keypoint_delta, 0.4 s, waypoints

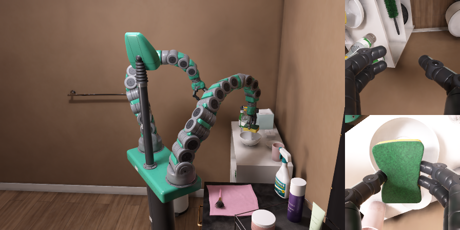R 492 887 1882, 0 100 0, 55 0 84, 42, tips 0 -30 146, 12 29 147, -12 28 147. L 177 710 1976, 32 94 12, -90 26 34, 44, tips 0 31 145, 12 -30 147, -12 -30 147. Camera 1095, -2 38 92, 100 6 0

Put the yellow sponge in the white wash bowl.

R499535502509500514492500489t500505499i500496499m500497500 L500500500496501501504499498t500500501i500500500m500500500
